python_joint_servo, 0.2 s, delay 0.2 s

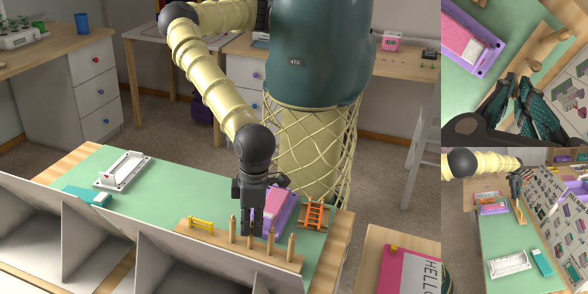R joints 101 3 63 67 111 71 -57, 859 149 99, 0 0 -100, 91 41 0, 11. Torso joints 605. Camera 1536 445 774, -74 -42 -52, -49 87 -1
arm.servo_j([1.761, 0.060, 1.102, 1.172, 1.943, 1.238, -0.989])
arm.gripper.move(0.011)
torso.move(0.605)

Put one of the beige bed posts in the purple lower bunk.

arm.servo_j([1.764, 0.061, 1.104, 1.175, 1.945, 1.241, -0.988])
arm.gripper.move(0.000)
